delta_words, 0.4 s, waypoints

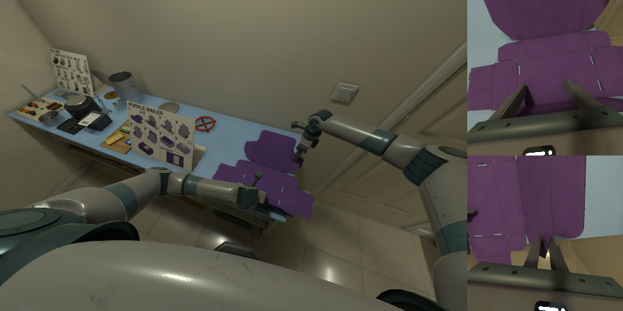R 334 681 484, -5 100 1, 59 2 81, 21. L 98 747 328, 19 86 48, 93 0 -38, 104. Base. Head 12 54. Camera 766, 0 81 59, 100 0 0

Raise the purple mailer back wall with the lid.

R left 20 up 1 near 56 tipaway 4 ccw 13 tipleft 7 close 11 L left 1 down 14 away 1 tipnear 1 open 1 B500500500 E499500
